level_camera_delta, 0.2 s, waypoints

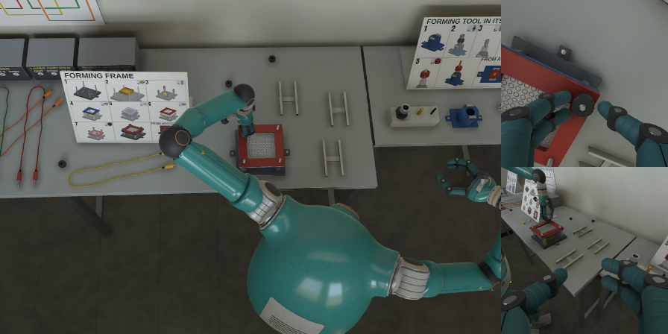R 662 1463 499, -66 45 60, 66 -4 75, 40, tips 0 -29 146, 12 28 146, -12 28 146. L 43 1678 734, 2 100 -1, -43 2 90, 32, tips 0 25 146, 12 -24 147, -12 -24 147. Base. Camera 1784, 4 94 33, 100 -4 0

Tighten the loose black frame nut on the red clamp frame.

R500500500500500500499t500500500i500499500m500500500 L499500500500442501499t500499500i500500500m500500499 B500500500
